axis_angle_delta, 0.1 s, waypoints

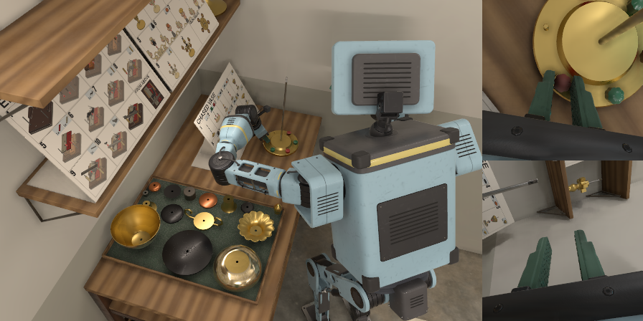R 476 -34 341, 62 70 34, -23 -25 94, 29. L 579 203 30, 5 -47 -88, -99 -11 0, 20. Base. Camera -591 700 1274, 64 -21 -74, -32 -95 -1

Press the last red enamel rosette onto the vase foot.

right position: 0.0 0.0 0.0
left position: 0.1 0.1 -0.2; rotation: 0.99 0.10 0.11 0.1; gripper: 0.0
base: 0.0 0.0 0.0
